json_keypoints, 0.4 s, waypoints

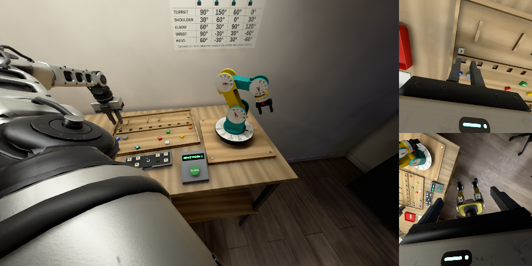R 402 -40 536, 0 0 -100, 0 -100 0, 110. L 181 719 70, 0 -1 -100, 83 -56 0, 21. Base. Head 45 43. Camera 99 59 482, 52 52 -68, 71 -71 0
{"right": {"points": [401.6, -40.5, 656.0, 401.7, 24.6, 536.1, 401.7, -105.4, 535.9]}, "left": {"points": [180.6, 720.1, 190.0, 197.7, 707.4, 70.1, 163.4, 730.5, 69.9]}, "base": [0.0, 0.0, 0.000], "head": [0.784, 0.751]}

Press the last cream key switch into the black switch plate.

{"right": {"points": [401.5, -40.7, 655.9, 401.6, 24.4, 536.0, 401.7, -105.6, 535.9]}, "left": {"points": [179.4, 736.0, 181.9, 196.2, 724.3, 61.8, 161.9, 747.4, 61.9]}, "base": [-0.1, 0.0, 0.000]}
